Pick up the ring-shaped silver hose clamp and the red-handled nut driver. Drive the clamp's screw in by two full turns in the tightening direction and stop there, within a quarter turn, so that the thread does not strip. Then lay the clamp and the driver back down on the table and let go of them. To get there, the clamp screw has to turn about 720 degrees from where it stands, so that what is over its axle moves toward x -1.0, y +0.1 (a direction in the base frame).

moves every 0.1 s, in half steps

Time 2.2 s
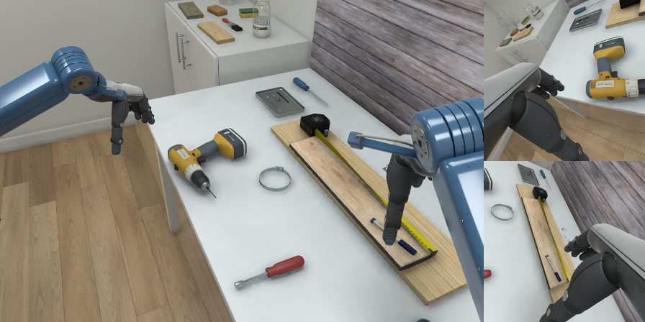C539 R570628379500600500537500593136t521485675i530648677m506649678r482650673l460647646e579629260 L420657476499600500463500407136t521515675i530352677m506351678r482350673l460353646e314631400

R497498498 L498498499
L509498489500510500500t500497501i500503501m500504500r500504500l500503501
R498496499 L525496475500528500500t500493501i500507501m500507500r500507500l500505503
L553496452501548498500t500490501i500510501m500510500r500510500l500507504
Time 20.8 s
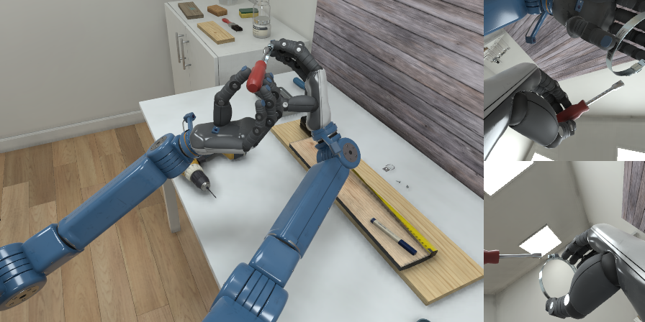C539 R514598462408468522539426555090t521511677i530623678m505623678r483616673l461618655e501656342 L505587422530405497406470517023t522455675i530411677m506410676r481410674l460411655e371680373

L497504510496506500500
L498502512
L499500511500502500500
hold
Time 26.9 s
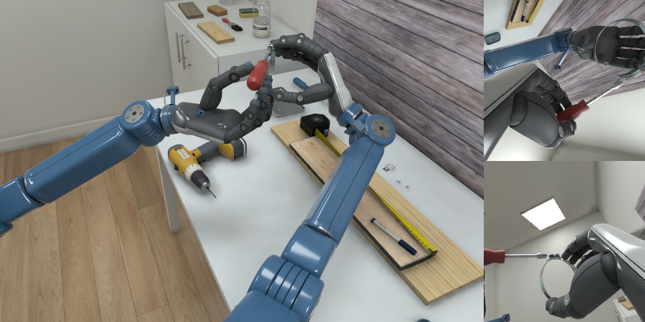C539 R517598461403494523519422560090t521512677i529623678m506623678r483616673l461618655e516647341 L505587424555417492419445519023t523455675i531411678m506410677r482411674l460411655e350659393

R475510504508498546500 L508508498490498453500e629632385
R473508503509500544500 L508508498488498452500e637608380
R478504502507500532500e455518507 L505506498490498465500
Re488498505
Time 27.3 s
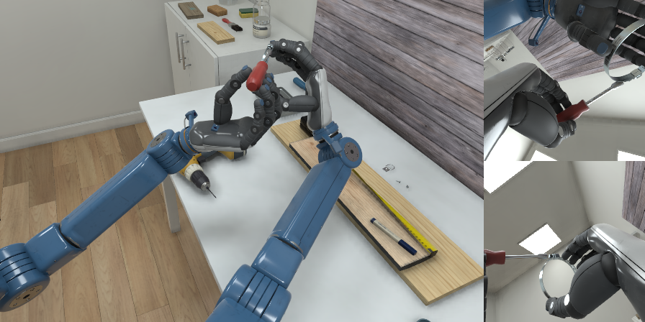C539 R514599462408468522538426555090t521512677i529623678m506623678r483616673l461618655e502656342 L505588424531405497407470521023t523455675i531411678m506410677r482411674l460411655e373680372

R495496497500498504500
hold
R496498500500500500500
R498496499
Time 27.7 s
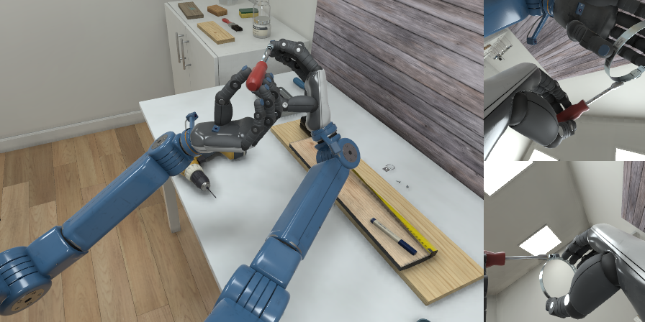C539 R514599462408467521539427556090t521512677i529623678m506623678r483616673l461618655e502656342 L505588424530405498407470521023t523455675i531411678m506410677r482411674l460411655e375681371

L498496499
L497494505
L499492511
L500494512
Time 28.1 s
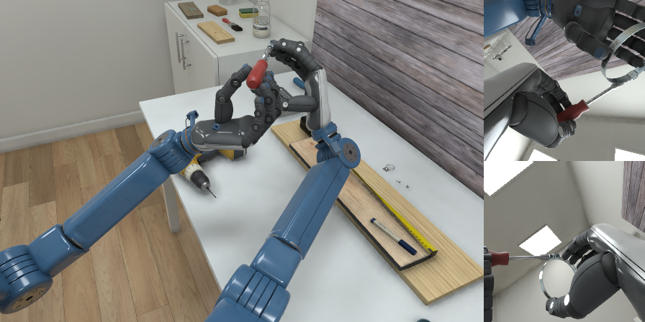C539 R514598462408467521539426556090t521512677i529623678m506623678r483616673l461618655e502656342 L506588426530405498407470521023t523455675i531411678m506410677r482411674l460411655e375680371

L500496512
L500496512
L500496509
hold
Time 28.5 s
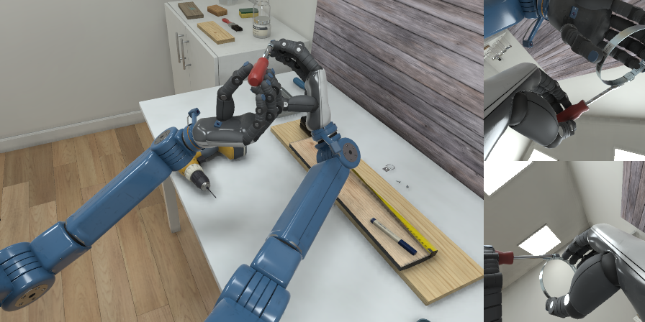C539 R514599462408467522539427556090t522512677i528623678m505623678r483616673l461618655e502656342 L506588428530405498407470521023t522455675i531411677m506410677r482411674l460411655e376679372

R498496495502500497500 L496496502501498503500
R504494493499500486500 L495496502502500513500
R509490492496500475500 L492494502505500524500
R516486488494500462500 L487490502509500537500e417436577
